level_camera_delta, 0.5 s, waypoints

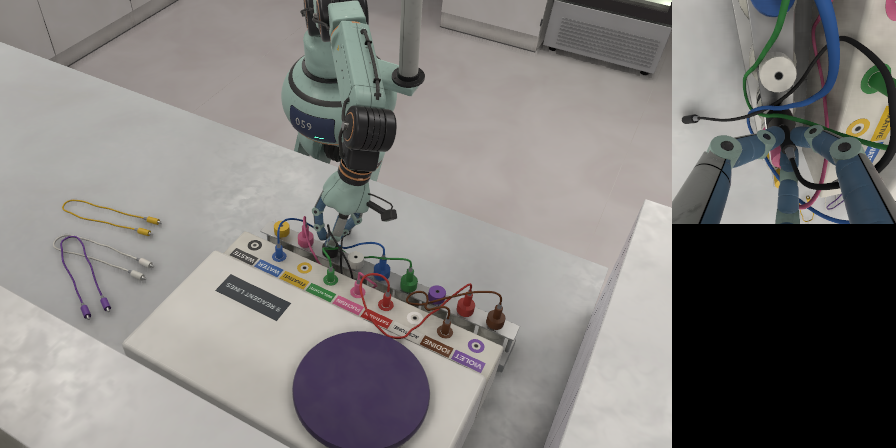R 1 897 879, -24 97 -7, -86 -25 -45, 9, tips 0 -8 146, 9 10 147, -10 12 148. Base. Camera 1027, 1 70 71, 100 -1 0

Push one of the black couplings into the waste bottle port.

R500508500500500500491t500517490i491490494m510488494 B500501500
